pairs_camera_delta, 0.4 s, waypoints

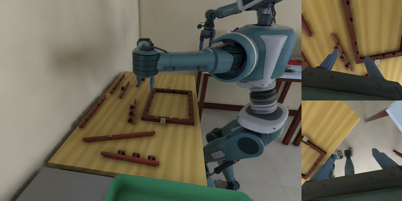R 376 -356 1211, 0 87 50, 71 -35 61, 110. L -28 -84 943, 0 86 50, 82 29 -50, 73. Base. Camera 548, 0 -86 -50

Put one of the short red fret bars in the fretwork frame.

L: position x=-31 y=+39 z=-10 rotation rx=+0.0 ry=-14.2 rz=-7.7 grip=-3 | base forward=+0 left=+0 turn_left=+0.0
